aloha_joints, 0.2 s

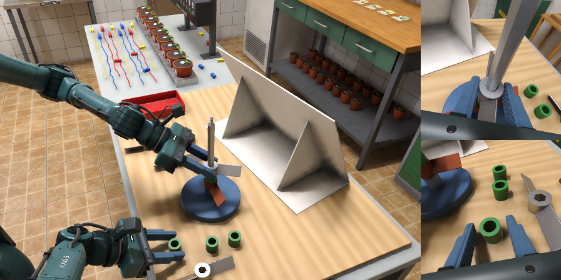R joints 72 7 -126 95 -4 -68 -62, 475 52 32, 82 30 -50, 34 -94 0, 44. L joints 27 45 -46 109 10 -47 -132, 562 194 127, 84 -19 -50, -22 -97 -1, 33. Torso joints 504. Camera 525 -356 656, 5 77 -63, 100 -6 0
[0.472, 0.787, -0.804, 1.909, 0.174, -0.821, -2.310, 0.30, 1.255, 0.123, -2.205, 1.666, -0.071, -1.189, -1.081, 0.40, 0.504]

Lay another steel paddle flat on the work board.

[0.474, 0.787, -0.804, 1.911, 0.175, -0.823, -2.310, 0.00, 1.255, 0.123, -2.205, 1.666, -0.071, -1.189, -1.081, 0.40, 0.504]
